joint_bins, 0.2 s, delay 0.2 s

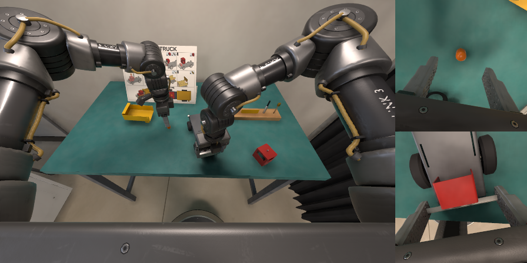R joints 107 5 -108 123 -68 3 11, 391 -50 58, 4 1 -100, 26 -96 0, 91. L joints 107 15 -118 88 -67 17 82, 570 150 65, 0 -1 -100, 99 17 0, 64. Torso joints 703. Base. Head 0 52. Camera 126 0 532, 62 0 -79, 0 -100 0

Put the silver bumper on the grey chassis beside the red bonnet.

128 128 128 128 128 127 128 189 128 128 128 128 128 128 128 149 128 128 128 128 128 128
